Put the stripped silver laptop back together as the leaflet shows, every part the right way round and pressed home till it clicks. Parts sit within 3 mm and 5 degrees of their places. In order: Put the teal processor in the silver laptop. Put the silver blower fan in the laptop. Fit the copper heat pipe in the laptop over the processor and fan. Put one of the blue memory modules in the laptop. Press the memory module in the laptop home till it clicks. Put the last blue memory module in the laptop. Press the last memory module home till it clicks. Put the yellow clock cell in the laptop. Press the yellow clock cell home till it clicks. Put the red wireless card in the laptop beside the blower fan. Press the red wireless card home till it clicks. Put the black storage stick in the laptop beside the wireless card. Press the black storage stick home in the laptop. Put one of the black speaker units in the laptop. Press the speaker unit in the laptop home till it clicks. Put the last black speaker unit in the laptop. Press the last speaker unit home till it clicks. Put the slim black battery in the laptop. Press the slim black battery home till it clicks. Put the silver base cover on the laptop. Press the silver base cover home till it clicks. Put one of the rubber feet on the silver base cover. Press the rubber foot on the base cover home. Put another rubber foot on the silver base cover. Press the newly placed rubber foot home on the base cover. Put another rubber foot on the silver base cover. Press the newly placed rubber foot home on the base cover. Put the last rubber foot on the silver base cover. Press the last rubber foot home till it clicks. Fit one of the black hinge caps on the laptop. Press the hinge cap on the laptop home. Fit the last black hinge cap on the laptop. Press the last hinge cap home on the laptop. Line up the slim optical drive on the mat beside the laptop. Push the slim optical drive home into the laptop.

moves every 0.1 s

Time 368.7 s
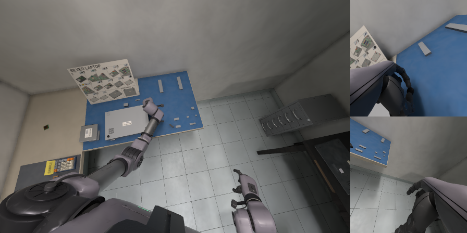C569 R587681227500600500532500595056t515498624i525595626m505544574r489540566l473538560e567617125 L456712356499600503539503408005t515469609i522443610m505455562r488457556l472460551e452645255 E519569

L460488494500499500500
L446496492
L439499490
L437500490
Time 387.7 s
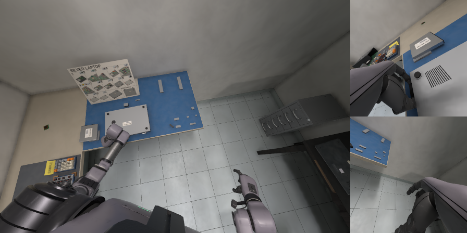C569 R587681227500600500532500595056t515498624i525595626m505544574r489540566l473538560e567617125 L385720288499600500592501539019t515476624i523430626m505455563r488457556l472459551e406643221 E519569

L500506500
L500506500
L501507500
L501507500
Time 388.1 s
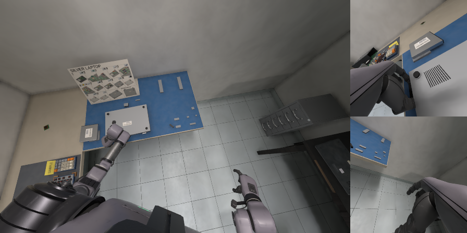C569 R587681227500600500532500595056t515498624i525595626m505544574r489540566l473538560e567617125 L385721288499600500592501539018t515476624i523430625m505455563r488457556l472459551e407644221 E519569

hold
Lt503474492
L501506499
Lt502480495i498520494
Lt502493499i500507499
Lt501500500i500499500
Lt501501500
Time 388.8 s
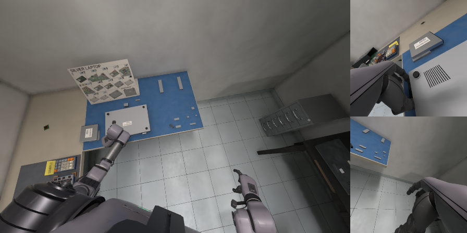C569 R587681227500600500532500595056t515498624i525595626m505544574r489540566l473538560e567617125 L385721288499600501592501539020t513477624i523429626m505455563r488457556l472459551e407644222 E519569

Lt501501500
Li500500499
Lt501504500i500498500
Lt501505500i500496500
Lt501506500
Lt502506501i501496501
L501502500t502507501
L501501500i500496501
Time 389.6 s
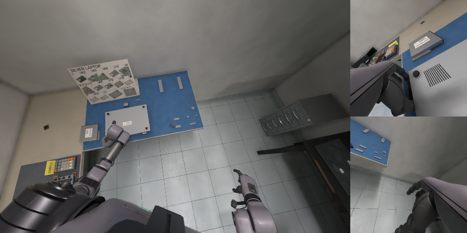C569 R587681227500600500532500595056t515498624i525595626m505544574r489540566l473538560e567617125 L385722288499600501592500539024t514480624i523427625m505455563r488457556l472459551e407644221 E519569

L501500500t502507501i501495501
L501499501
L500497501
L500496501i500498500
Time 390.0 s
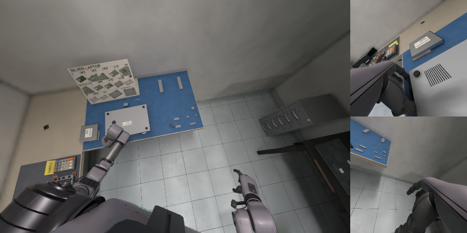C569 R587681227500600500532500595056t515498624i525595626m505544574r489540566l473538560e567617125 L385721288499600500592500539030t514484625i523422626m505455563r488457556l472459551e407644221 E519569

L500494501i500503499
L500490501t501500499i500504499
L500486501
L499489500t501498499
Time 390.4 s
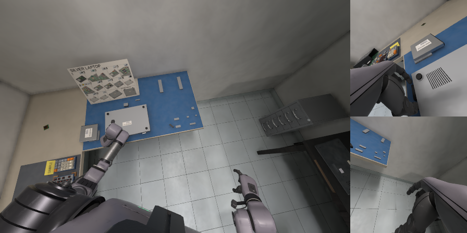C569 R587681227500600500532500595056t515498624i525595626m505544574r489540566l473538560e567617125 L385716288499600500592501539030t515485624i523426625m505455563r488457556l472459551e405643220 E519569

Lt500498500
Lt500498500
Lm500501505r500502504l500502503
L502500501500500499500m500502507r500501505l500501504
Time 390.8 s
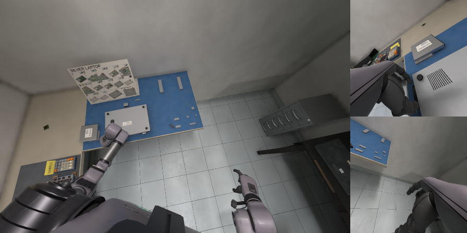C569 R587681227500600500532500595056t515498624i525595626m505544574r489540566l473538560e567617125 L385716288499600500592501539027t515483624i523426625m505456564r488457557l472460551e404642220 E519569

L509499502501500496500t500499500m500502507r500501505l500501504
L515499503502500493500m500500506r500501505l500501505
L516501502502500492500m500499504r500501505
L512503502501500493500m500499503r500501504l500501503
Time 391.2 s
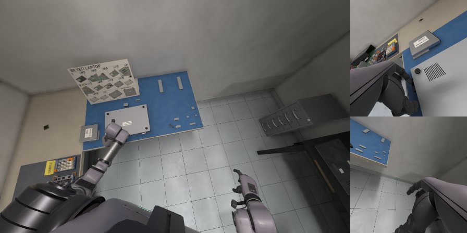C569 R587681227500600500532500595056t515498624i525595626m505544574r489540566l473538560e567617125 L391716289508600503592491539026t515482624i523426625m505457573r489459564l473462558e404642220 E519569

L506505501r500501502
L502506501
L502508500t500499501l500500501
L503510501i500499501
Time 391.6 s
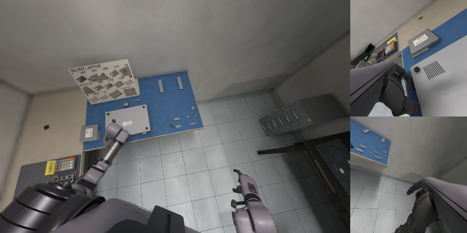C569 R587681227500600500532500595056t515498624i525595626m505544574r489540566l473538560e567617125 L391717289509600502591491539025t515482624i523427624m505456574r489460566l473462559e405643220 E519569

L503510501
Li500497502
hold
Li501495503
L505508501t500501499i501493502
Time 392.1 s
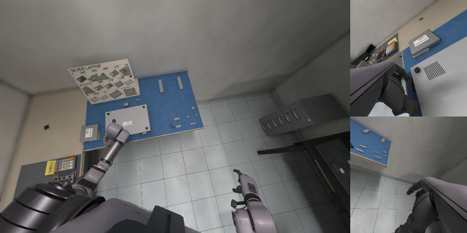C569 R587681227500600500532500595056t515498624i525595626m505544574r489540566l473538560e567617125 L391717289507600502591492540024t515482625i523429625m505456574r489460566l473462560e405643220 E519569

L505498501t500504500i501488502
L505487501501502497500i501488501
L506478501501507498500t500503500i501491500
L509474503501512499500i500501499
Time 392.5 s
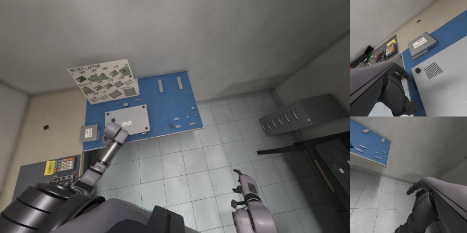C569 R587681227500600500532500595056t515498624i525595626m505544574r489540566l473538560e567617125 L394710290510599503594490534034t515485625i524416626m505456574r489460566l473462560e403641218 E519569

L517481505501519500500i500505499
L523489507502525501500
L527495507503529501500
L529499507503531501500
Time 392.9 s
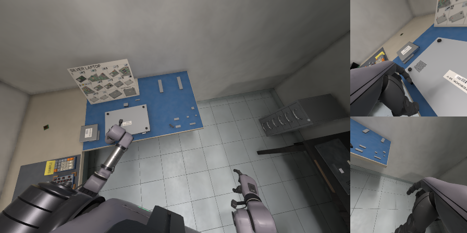C569 R587681227500600500532500595056t515498624i525595626m505544574r489540566l473538560e566617125 L403706293510599502600490498032t515486624i523421625m505456574r489460566l473462560e408643212 E519569

L529500508503532502500
L530501508503533502500
L529500508503532501500
L530500508503533501500
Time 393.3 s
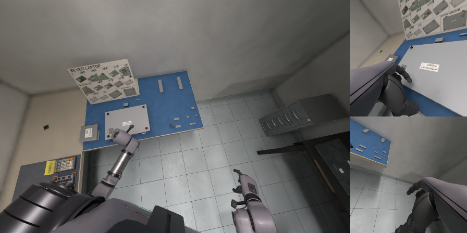C569 R587681227500600500532500595056t515498624i525595626m505544574r489540566l473538560e566617125 L415706296508600501588493453032t515486624i523421625m505456574r489460566l473462560e417645205 E519569

L530501508503533501500
L530501508503533500500
L530500509503532500500
L529500508503532500500
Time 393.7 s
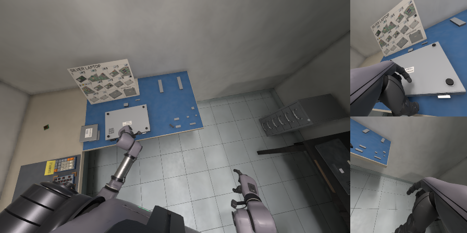C569 R587681227500600500532500595056t515498624i525595626m505544574r489540566l473538560e567617125 L427706299507600501558497419032t515486624i523421625m505456574r489460566l473462560e422644200 E519569

L530501508503533500500
L530501508502533500500
L529500508502532500500
L530500509502533500500
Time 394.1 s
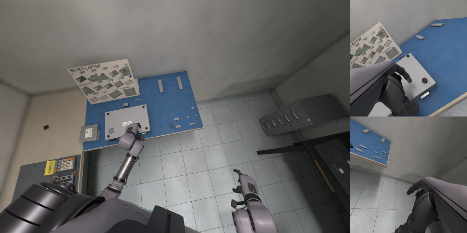C569 R587681227500600500532500595056t515498624i525595626m505544574r489540566l473538560e566617125 L439706303506600501515500401032t515486624i523421625m505456574r489460566l473462560e425645199 E519569

L529500508502532500500
L530500509502533500500
L530500509501533500500
L530500509501533500500
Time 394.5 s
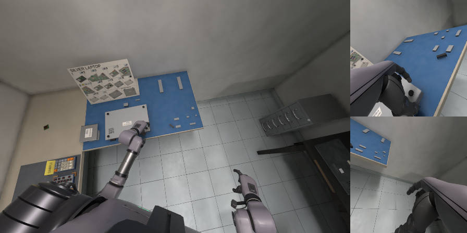C569 R587681227500600500532500595056t515498624i525595626m505544574r489540566l473538560e566617125 L452706306504600501469502405032t515486624i523421625m505456574r489460566l473462560e426647204 E519569

L529500508501532500500
L530500508501533500500
L529500508500533500500
L530500509500533500500
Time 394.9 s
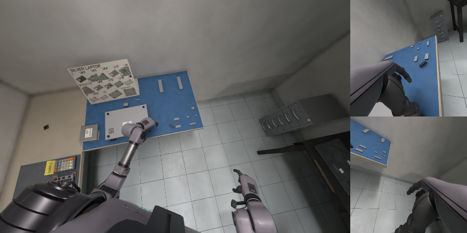C569 R587681227500600500532500595056t515498624i525595626m505544574r489540566l473538560e566617125 L464706310503600501429503429032t515486624i523421625m505456574r489460566l473462560e428649214 E519569

L530500509500533500500
L530500508500533500500
L530500508500533500500
L531500509500533500500
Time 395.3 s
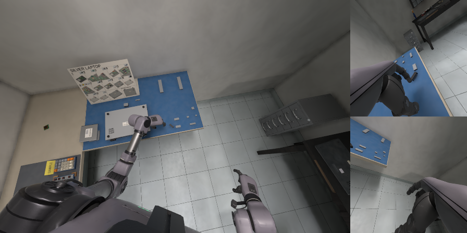C569 R587681227500600500532500595056t515498624i525595626m505544574r489540566l473538560e566617125 L476706313502600501405502468032t515486624i523421625m505456574r489460566l473462560e434651227 E519569

L530500509499533500500
L530499509499533500500
L529499508500532500500
L530500508500532500500
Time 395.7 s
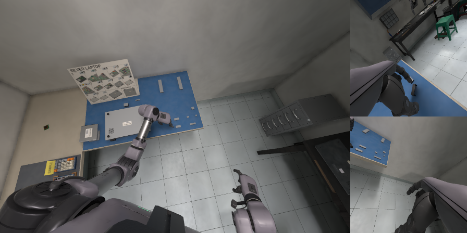C569 R587681227500600500532500595056t515498624i525595626m505544574r489540566l473538560e566617125 L486706316502600500400502509032t515486624i523421625m505456574r489460566l473462560e446649244 E519569

L527503508500530500500
L523506507500526501500
L517512504500519501500
L511516502500512501500
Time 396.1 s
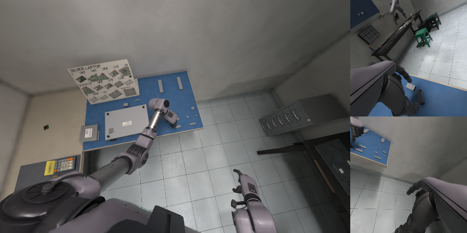C569 R587681227500600500532500595056t515498624i525595626m505544574r489540566l473538560e566617125 L497710319501600499411502546032t515486624i523421625m505456574r489460566l473462560e458643258 E519569

L504513501500506500500
L501505501
hold
hold
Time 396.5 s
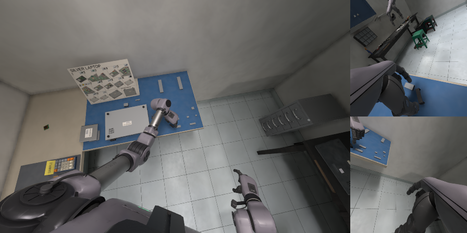C569 R587681227500600500532500595056t515498624i525595626m505544574r489540566l473538560e566617125 L497712319501600499413502549032t515486624i523421625m505456574r489460566l473462560e460641261 E519569

L500509500500499500500
L499517500
L499519500500499500500
L499516500
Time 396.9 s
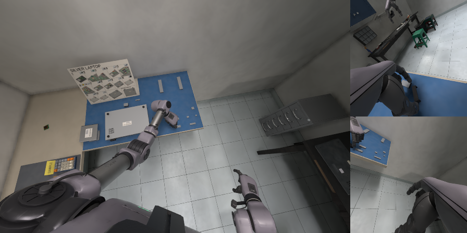C569 R587681227500600500532500595056t515498624i525595626m505544574r489540566l473538560e567617125 L497718319501600499412502548032t515486624i523421625m505456574r489460566l473462560e460640263 E519569

L500512500
L500508500
L500504500
hold
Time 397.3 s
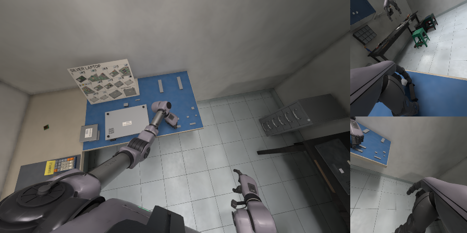C569 R587681227500600500532500595056t515498624i525595626m505544574r489540566l473538560e566617125 L497721319501600499412502548032t515486624i523421625m505456574r489460566l473462560e460640264 E519569

hold
Lt500499500i500501500
Lt500496500i500505500
hold
Lt500496500i500505500
Lt500496500i500505500
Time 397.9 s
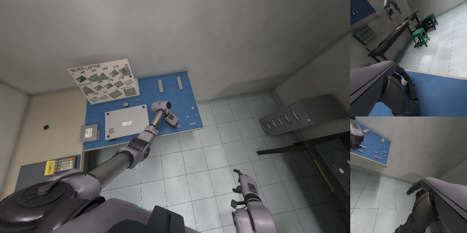C569 R587681227500600500532500595056t515498624i525595626m505544574r489540566l473538560e567617125 L497721319501600499412502548025t515482624i523426625m505456574r489460566l473462560e460640264 E519569

Lt500496500i500505500
Lt500496500i500505500
hold
Lt501487498i499512497m500500498r500500498l500500498
Lt502478494i498521493m500500497r500500497
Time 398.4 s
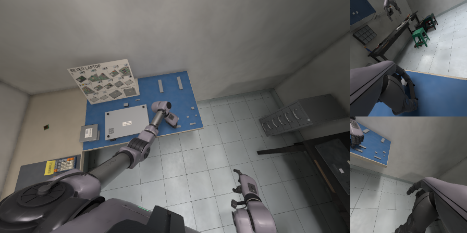C569 R587681227500600500532500595056t515498624i525595626m505544574r489540566l473538560e567617125 L497721319501600499412502548020t515479625i522430626m505456573r489460565l473462559e460640264 E519569

Lt502475492i498524491m500500497r500500497l500500497
L500498500t503473492i498526491m500500497r500500497
L500494500t505474493m500500497r500500497l500500498
L500490500m500500497r500500497l500500498
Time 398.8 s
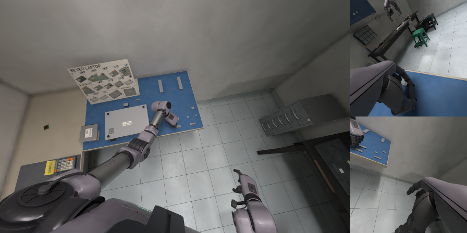C569 R587681227500600500532500595056t515498624i525595626m505544574r489540566l473538560e567617125 L497721319501600499412502548018t512477624i522431625m505456570r489460562l473462556e460640264 E519569

L500487500m500500497r500499497l500500498
L500484500
L500482500m500500497r500499498l500499498
L500488500
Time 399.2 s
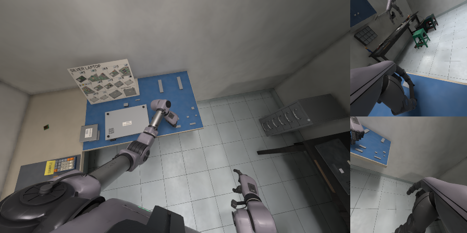C569 R587681227500600500532500595056t515498624i525595626m505544574r489540566l473538560e567617125 L497714319501600499412502548018t513477624i522432626m505456566r488459558l473462554e460641261 E519569

Lt506474492m500500497r500499498l500499498
hold
L500500500
L500499500t506474492m500499499r500499499l500499499
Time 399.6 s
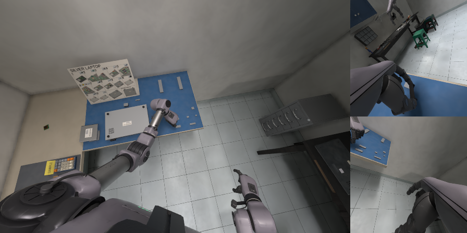C569 R587681227500600500532500595056t515498624i525595626m505544574r489540566l473538560e567617125 L497713319501600499412502548018t513477624i522431626m505456563r488458556l472461552e460642260 E519569

L500491500
L500482500
L500478500
L500480500
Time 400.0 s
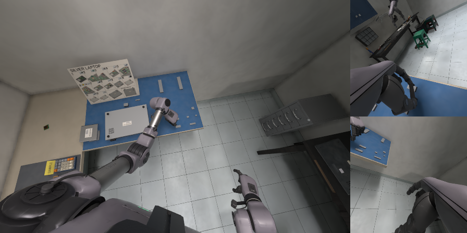C569 R587681227500600500532500595056t515498624i525595626m505544574r489540566l473538560e567617125 L497707319501600499412502548019t514477624i522431626m505455562r488457555l472460551e460642259 E519569

L500488500
hold
hold
hold
B500499501
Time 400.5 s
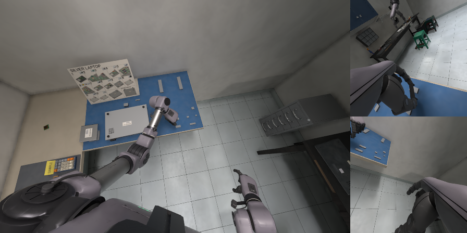C569 R587681227500600500532500595056t515498624i525595626m505544574r489540566l473538560e567617125 L497704319501600499412502548019t514477624i522431626m505455562r488457555l472460551e460643258 E519569

B503492508
B509479522
B517465538
B522454550
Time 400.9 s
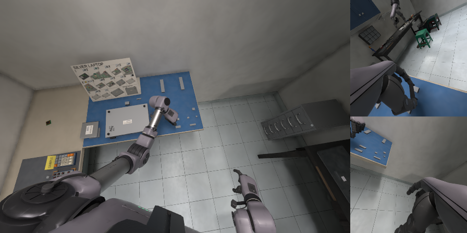C568 R587683227500600500532500595056t515498624i525595626m505544574r489540566l473538560e570618127 L496705319501600499412502548019t514477624i522431626m505455562r488457555l472460551e461644258 E519569

B525449555
L499500500500500501500 B525448556
B522454550
B517463540
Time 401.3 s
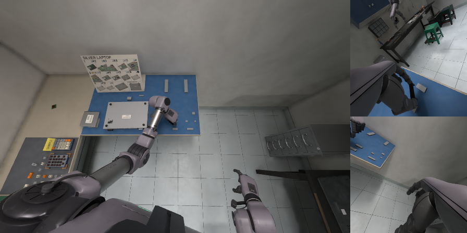C569 R587685223500600500531500595056t515498624i525595626m505544574r489540566l473538560e567621121 L495708314501600499412501547019t514477624i522431626m505455562r488457555l472460551e458647252 E519569

B510478524
hold
hold
hold
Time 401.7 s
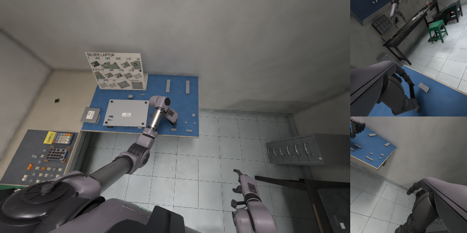C569 R583680227500600500532500595056t515498624i525595626m505544574r489540566l473538560e562617125 L493703319501600499412501548019t514477624i522431626m505455562r488457555l472460551e455642258 E519569

hold
Lt506474493i498526490
hold
hold
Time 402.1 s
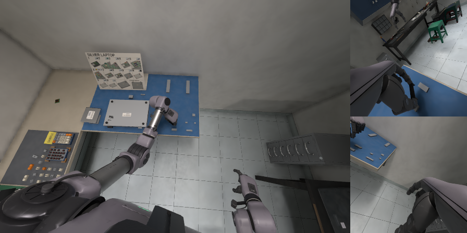C569 R583680227500600500532500595056t515498624i525595626m505544574r489540566l473538560e562617125 L493703319501600499412501548019t515478624i522431626m505455562r488457555l472460551e456642258 E519569

hold
L496500500500494500500
L492500499500486500500
L487501498500478500500
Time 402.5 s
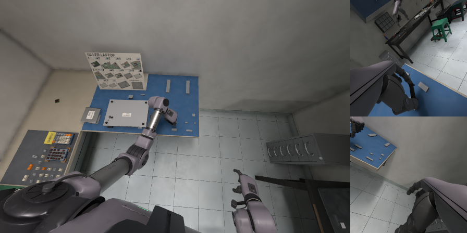C569 R583680227500600500532500595056t515498624i525595626m505544574r489540566l473538560e562617125 L492703319501600499408501540019t516478625i522432625m505455562r488457555l472460551e453643256 E519569

L484501497500473500500
L482501497500470500500
L482501497500468501500
L481501497500467501500
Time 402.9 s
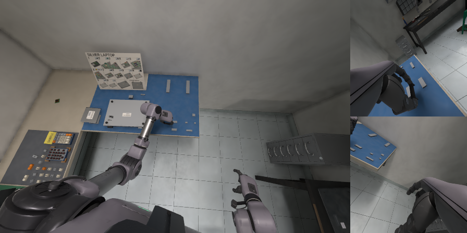C569 R583680227500600500532500595056t515498624i525595626m505544574r489540566l473538560e562617125 L485703318500600499400500500019t516478625i522432625m505455562r488457555l472460551e445648243 E519569

L482501498500468500500
L481501498500468500500
L481501498500467500500
L482501497501467501500
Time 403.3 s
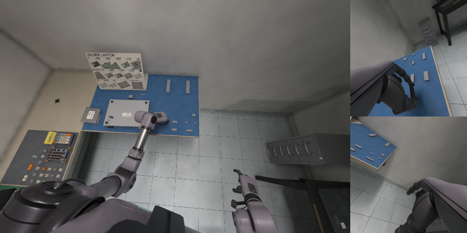C569 R583680227500600500532500595056t515498624i525595626m505544574r489540566l473538560e562617125 L477703317501600499411500454019t516478625i522432625m505455562r488457555l472460551e440650230 E519569

L482501497501468501500
L482501497501468501500
L481501497500467501500
L482501497500468501500
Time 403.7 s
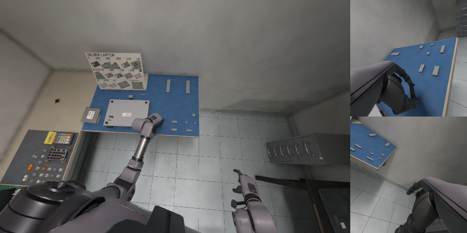C569 R583680227500600500532500595056t515498624i525595626m505544574r489540566l473538560e562617125 L469704316500600499441500419019t516478625i522432625m505455562r488457555l472460551e441650219 E519569

L482501498500467501500
L482502498501467501500
L482502497501468501500t503473492
L482501497500467501500
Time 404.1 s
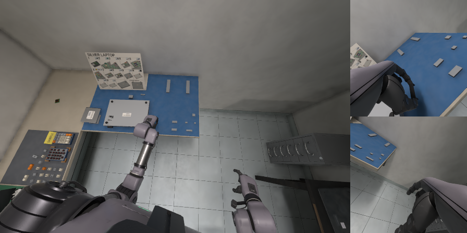C569 R583680227500600500532500595056t515498624i525595626m505544574r489540566l473538560e562617125 L462704315501600500484500401019t515478625i522432625m505455562r488457555l472460551e444649212 E519569

L482502497500467501500
L482502498500467501500
L482502497500467501500
L482501498500468501500
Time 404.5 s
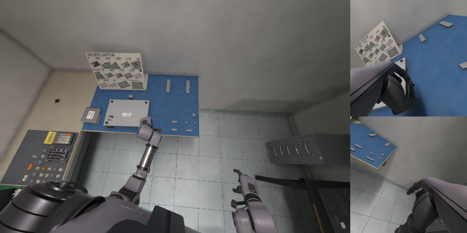C569 R583680227500600500532500595056t515498624i525595626m505544574r489540566l473538560e562617125 L454704314501600500530500405019t514478624i522432625m505455562r488457555l472460551e447648211 E519569

L482501498500468501500
L482501498499467501500
L482501497499467502500
L482501498499467502500
